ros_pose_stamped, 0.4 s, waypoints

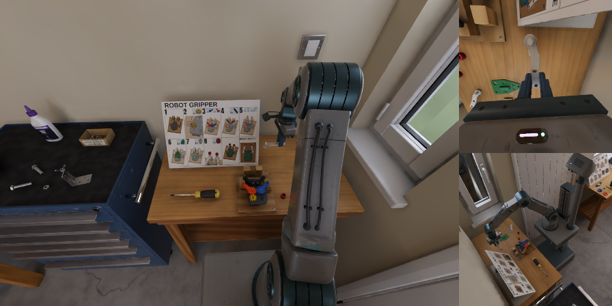R 595 -112 111, 2 0 -100, 99 10 2, 14. Base. Camera 3 146 683, 68 -3 -73, -5 -100 0
pose: {position: {x: 0.5953, y: -0.1123, z: 0.1105}, orientation: {x: 0.670, y: 0.742, z: 0.006, w: 0.005}}
gripper: {position: 0.0144}
base: {forward: 0.0000, left: 0.0000, turn_left: 0.000}

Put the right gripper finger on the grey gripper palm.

pose: {position: {x: 0.4974, y: -0.0674, z: 0.1205}, orientation: {x: 0.913, y: 0.407, z: 0.002, w: 0.000}}
gripper: {position: 0.0004}
